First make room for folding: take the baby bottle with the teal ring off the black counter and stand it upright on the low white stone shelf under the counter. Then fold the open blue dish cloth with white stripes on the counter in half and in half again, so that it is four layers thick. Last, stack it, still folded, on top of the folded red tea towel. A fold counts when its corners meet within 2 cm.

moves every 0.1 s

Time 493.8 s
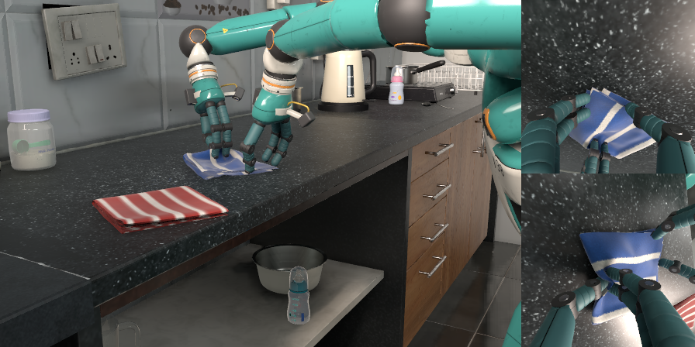C512 R479550534520591465546459421000t500493646i512506647m488504647e539486570 L500552513479594526440508420049t500533645i512467646m488468647e549490434

hold
hold
L501503501500499499500t500497500i500502500m500503500
L502503501501498499500t500489498i500508499m500509499
L502503501501497499500t500478494i500517496m500517496
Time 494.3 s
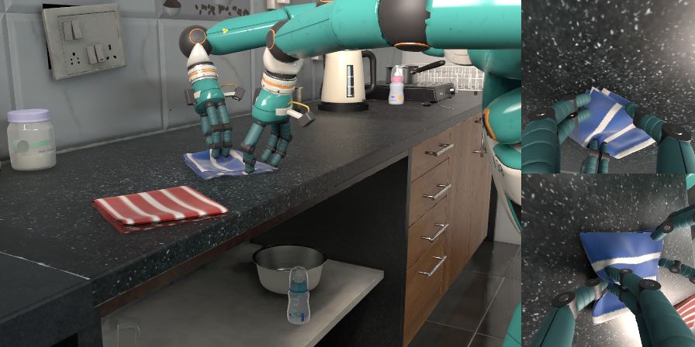C512 R479550534520591465546459421000t500493646i512506647m488504647e539486570 L500552513478594526441508419044t500531645i512470646m488470646e550490434

L503503502501496499500t500468487i500525492m500525492
L502501502501496499500t500476491i500521494m500520494
L502500500501496499500t500489496i500512497m500511497
L502500500501496500500t500501502i500501501m500501501
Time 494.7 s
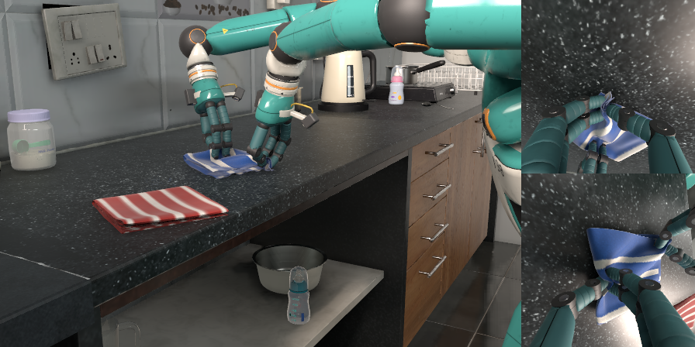C512 R479550534520591465546459421000t500493646i512506647m488504647e539486570 L501553514478594526446510416001t500506637i512489642m488488642e549490434

L501500500500495500500t500511506i500493503m500494503
L502500501500495499500t500518507i500488504m500488504
L502500501501495499500t500516506
L502500501501495500500t500509503i500492503m500494502
